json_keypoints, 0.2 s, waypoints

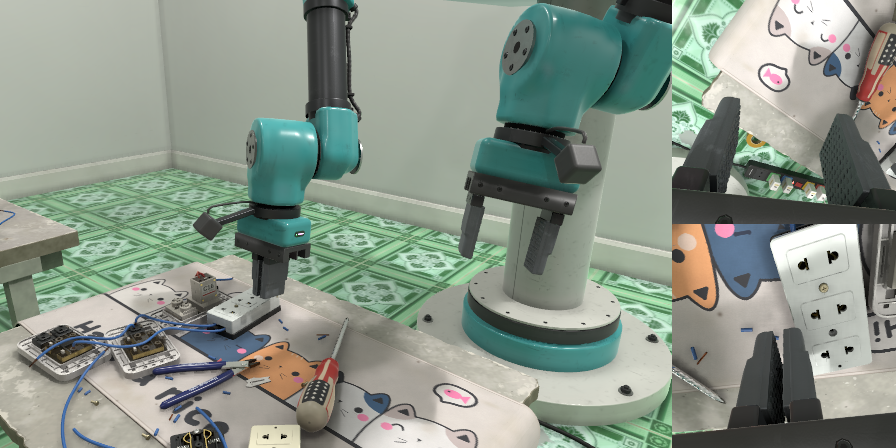R 680 -78 338, 14 2 -99, 15 -99 0, 5. L 619 233 468, 26 -2 -97, 60 -78 17, 56. Camera 1073 484 660, -64 -70 -32, -74 67 1
{"right": {"points": [664.0, -79.7, 457.2, 678.6, -65.4, 338.3, 682.1, -89.9, 338.4]}, "left": {"points": [588.2, 235.1, 583.8, 642.0, 203.5, 474.4, 596.1, 262.6, 461.2]}}

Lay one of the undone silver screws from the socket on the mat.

{"right": {"points": [654.9, -68.9, 448.0, 669.2, -53.2, 329.1, 672.9, -78.9, 329.0]}, "left": {"points": [588.0, 234.4, 583.7, 641.8, 203.2, 474.3, 596.3, 262.7, 461.3]}}
